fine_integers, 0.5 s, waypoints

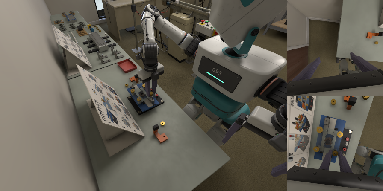R 390 -186 98, 0 0 -100, -100 -6 0, 29. L 346 293 207, 0 0 -100, 23 -97 0, 128. Base. Camera 684 266 651, -32 -60 -73, -85 52 -5
39021,-18552,9763,22825,-21586,-23,2866,34589,29301,20712,-31198,-3622,-42,12800,0,0,0

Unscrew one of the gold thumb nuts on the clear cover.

38979,-18552,9764,24066,-20197,-19,0,34589,29303,20710,-31199,-3624,-41,12800,-14,-1,1
